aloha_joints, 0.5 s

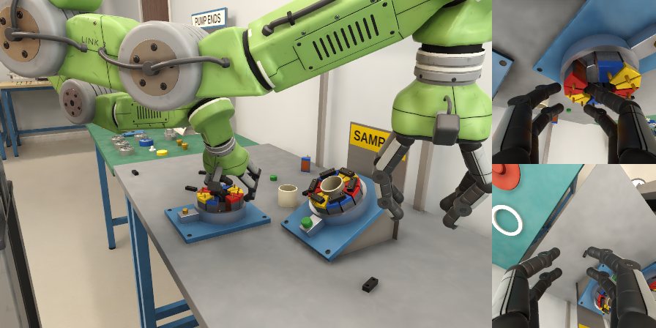R joints 45 -21 87 48 128 149 -53, 389 -461 1082, 10 9 -99, -64 77 0, 40, tips 18 -28 146, 18 28 147, -18 28 146, -18 -28 147. L joints -59 -22 53 67 98 129 138, 373 -15 952, 42 39 -82, -68 73 0, 38, tips 19 26 147, 18 -28 147, -18 -24 146, -18 24 146. Torso joints 847. Base. Camera 13 -710 1263, 46 83 -31, 87 -49 -1
[-1.026, -0.389, 0.928, 1.171, 1.718, 2.259, 2.415, 0.30, 0.019, 0.026, 0.147, 0.018, -0.028, 0.147, -0.018, -0.024, 0.146, -0.018, 0.024, 0.146, 0.790, -0.373, 1.522, 0.839, 2.227, 2.600, -0.919, 0.32, 0.018, -0.028, 0.146, 0.018, 0.028, 0.147, -0.018, 0.028, 0.146, -0.018, -0.028, 0.147, 0.847, 0.000, 0.000, 0.000]

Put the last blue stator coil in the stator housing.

[-0.887, -0.391, 1.045, 1.149, 1.690, 2.276, 2.243, 0.32, 0.019, 0.028, 0.147, 0.018, -0.029, 0.147, -0.018, -0.028, 0.147, -0.018, 0.028, 0.147, 0.788, -0.370, 1.520, 0.838, 2.227, 2.600, -0.918, 0.32, 0.018, -0.028, 0.146, 0.018, 0.028, 0.147, -0.018, 0.027, 0.147, -0.018, -0.028, 0.147, 0.847, 0.000, 0.000, 0.000]
